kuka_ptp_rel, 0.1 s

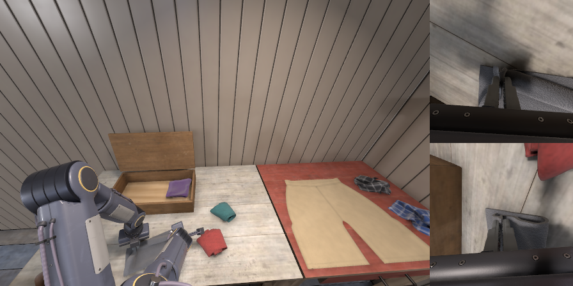R joints -85 84 -44 106 -66 -14 28, 403 140 31, 49 17 -85, -80 -29 -52, 4. L joints 3 42 -18 117 -51 27 -129, 369 336 32, -7 21 -97, 33 -92 -23, 7. Torso joints 562. Base. Camera 61 -5 795, 83 -6 -56, -8 -100 0

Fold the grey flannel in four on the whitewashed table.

R: PTP_REL {A1 -0.86, A2 0.88, A3 -0.96, A4 0.67, A5 2.62, A6 -1.68, A7 -1.42}
R: GRIP(1.1)
L: PTP_REL {A1 -0.67, A2 0.41, A3 -0.50, A4 0.12, A5 -0.40, A6 -0.19, A7 0.85}
L: GRIP(4.7)
